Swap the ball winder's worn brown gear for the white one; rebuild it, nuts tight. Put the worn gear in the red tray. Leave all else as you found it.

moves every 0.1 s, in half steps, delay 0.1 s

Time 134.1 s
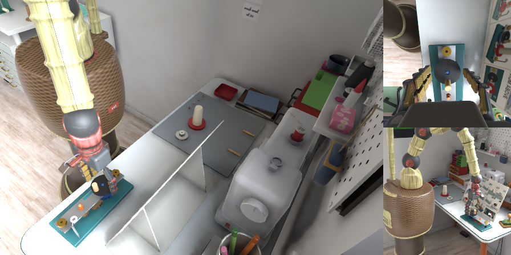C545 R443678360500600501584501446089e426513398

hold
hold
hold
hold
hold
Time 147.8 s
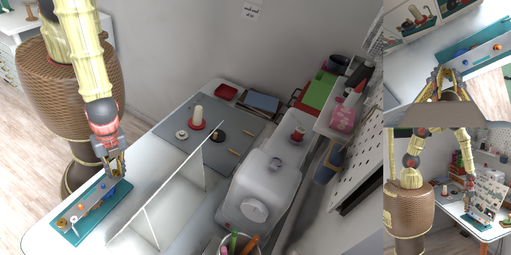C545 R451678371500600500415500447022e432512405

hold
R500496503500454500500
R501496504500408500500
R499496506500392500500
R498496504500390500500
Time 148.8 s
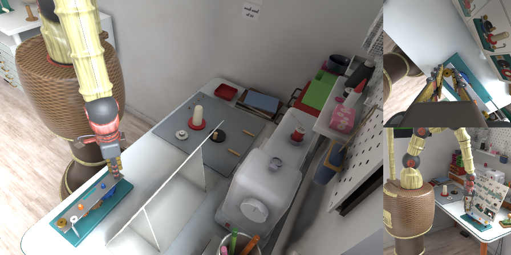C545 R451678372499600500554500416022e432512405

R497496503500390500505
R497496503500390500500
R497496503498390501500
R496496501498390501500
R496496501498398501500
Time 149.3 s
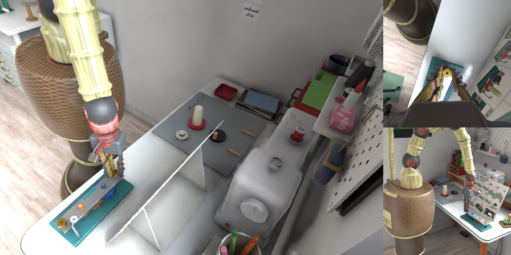C545 R451678372500600500600500503022e432511405

R497496500500436503500
hold
R498496501500498500500
hold
hold
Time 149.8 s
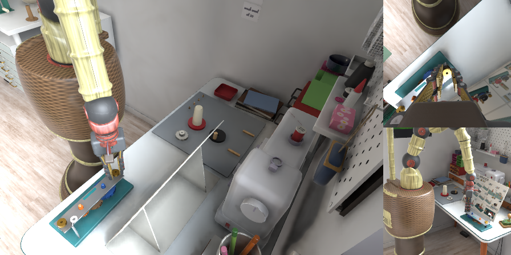C545 R451678372500600500595500531022e432511405

R498496501500502500515
R500496500500510500508
R500496500500546500500
R500496500499586498500
R498496501499606498500
R498498501500608500500
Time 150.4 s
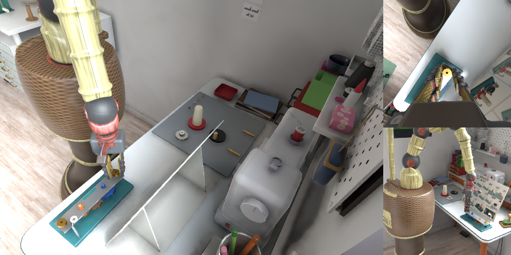C545 R451678372500600500599500488030e432511405

R498496501500608500500
R500496503500608500500
R500496503500608500500
R500498503500608500500
R500498503500610500500
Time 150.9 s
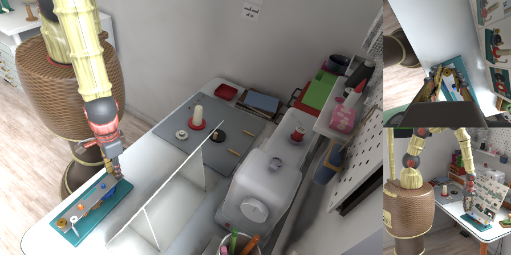C545 R451678372500600500542500409030e432512405

R498496501499610498500
R498496501499608498500
R500496503500608500500
R500496503500608500500
R498496501500608500500
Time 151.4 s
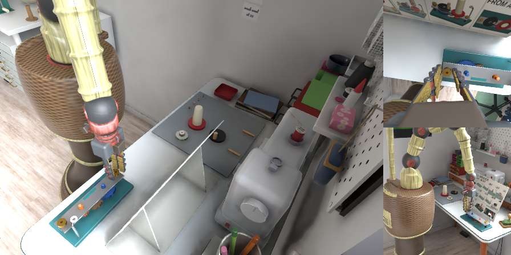C545 R451678372500600500444500417030e432512405

R498498501500608500500
R500496503499608498500
R500496503499608498500
R500496503500608500500
R498498501500608500500
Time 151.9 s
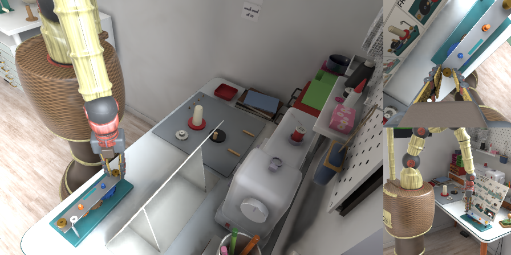C545 R451678372500600500400500504030e432512406

R500498503499608498500
R500496503499608498500
R500496503499608498487
R498496501500610500500
R498496501500594500500
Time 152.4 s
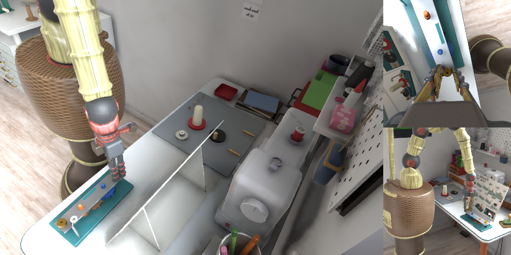C545 R451678372499600500451500587030e432512406

R500496503500518500500
R500496503500436500500
R500496503500398500500
R500496503500390500500
R500496503500390500500
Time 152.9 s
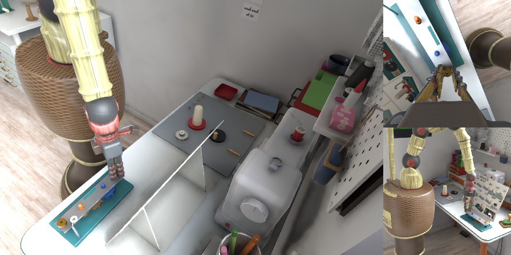C545 R451678372499600500431500573022e432512406

R500496503500392500500
R500496503500392500500
R500496503500392500500
R500496503500392500500
R500496503500392500500
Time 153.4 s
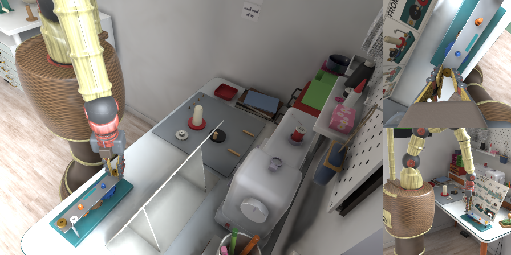C545 R451678372500600500402500479022e432512406

R500496503501390502500
R500496503501390502500
R498496504498392501500
R497496503498392501500
R497496503500392500500
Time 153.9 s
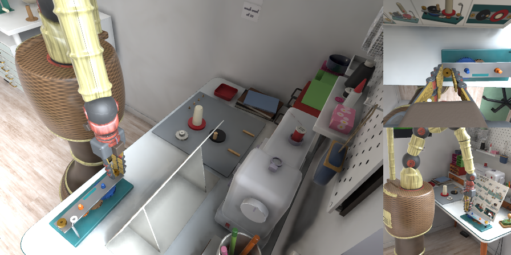C545 R451678372500600500467500406022e432511405

R498496501498392501500
R498496501498390501500
R498496501498390501500
R498496501498392501500
R498496501498392501500
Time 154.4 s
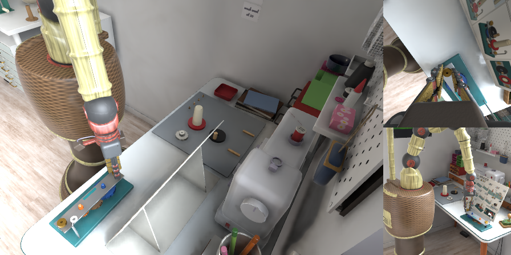C545 R451678372500600500563500423022e432511405

R498496501498392501500
R498496501498392501500
R498496501498390501500
R498496501498398501500
R498496501498438501500
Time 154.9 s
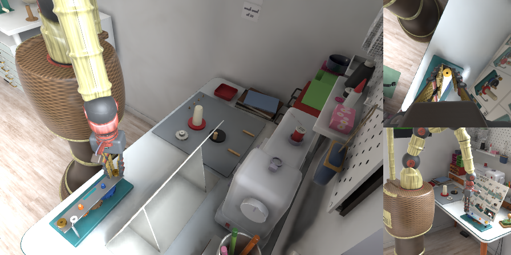C545 R451678372500600500599500513022e432511405

R498496501498478501500
hold
hold
R500496500500500500514
R500496500500508500508
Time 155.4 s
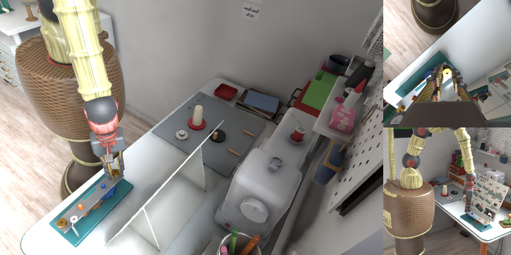C545 R451678372500600500595500531022e432511405

R498496501498546501500
R498496501498586501500
R498496501500606500500
R498498501500608500500
R500498503500608500500
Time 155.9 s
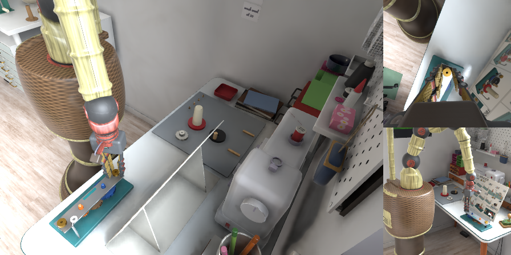C545 R451678372500600500595500468030e432511405

R500496503500608500500
R500496503499608498500
R500496503499610498500
R497496503500610500500
R498496501500608500500
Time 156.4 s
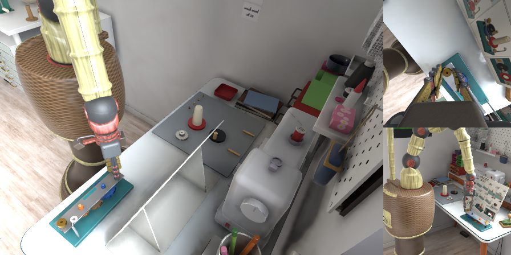C545 R451678372500600500522500402030e432511406

R500498503500608500500
R500498503500608500500
R500496503499608498500
R498496501499608498500
R498496501500608500500
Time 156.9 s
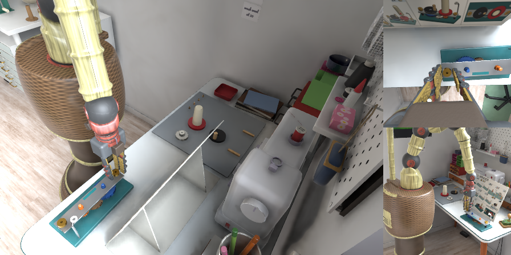C545 R451678372500600499429499430030e432512406

R500498503500608500500
R500498503499608498500
R500496503499608498500
R500494503500608497500
R500496503502608499500
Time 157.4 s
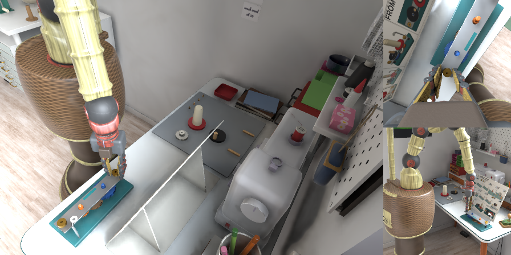C545 R451678372500600500403500524030e431512406

R497498503500610500500
R498498501500610500487
R500496503499608498500
R500496503499592498500
R498496504500518500500
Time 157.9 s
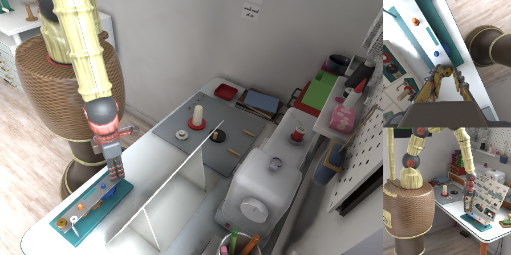C545 R451678372500600500469500595030e431512406

R500498503500436500500
R498498501500398500500
R498498501498390501500
R500498500498390501500
R500498500500390500500
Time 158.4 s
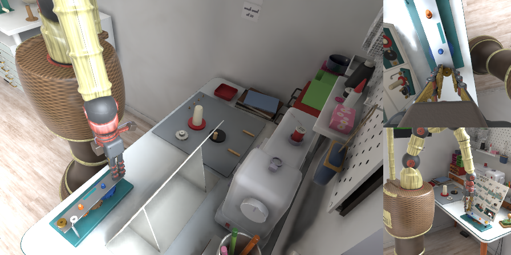C545 R451678372500600500418500557022e431512406

R500498500501392502500
R500498500500392500500
R500498500500390500500
R501496502498390501500
R501496502498392501500
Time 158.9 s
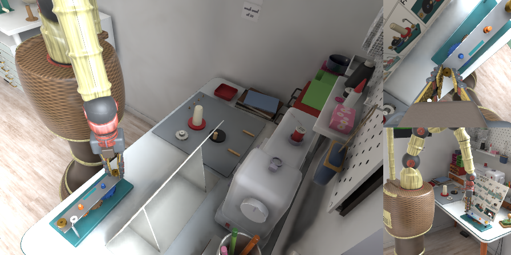C545 R451678372500600500409500459022e431512406

R500496503500392500500
R500496503500392500500
R500498503500392500500
R500498503500392500500
R500496503498392501500
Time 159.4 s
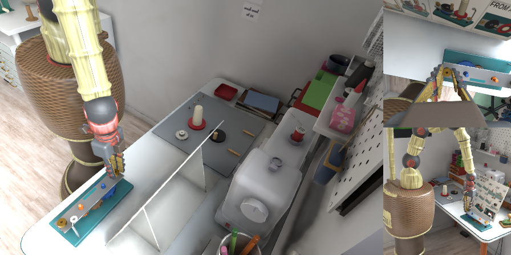C545 R451677372500600500487500401022e431512406

R500496503498392501500
R500496503500390500500
R500498503500390500500
R500498503498392501500
R498498504498392501500
